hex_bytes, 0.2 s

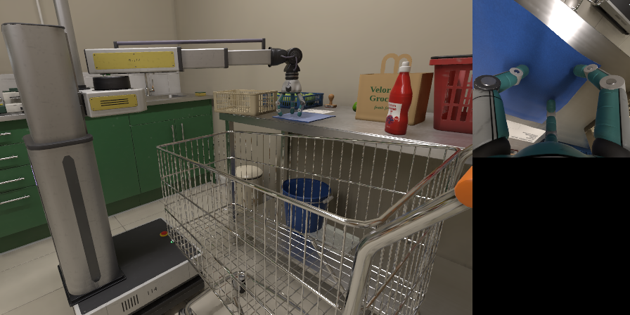R 250 190 1242, 0 100 0, -65 0 76, 80, tips 0 -48 146, 42 24 146, -42 24 146. Camera 1112, -1 31 95, 100 3 0

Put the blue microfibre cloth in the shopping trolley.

7FC8008398008008006F1800800800800800800800800800
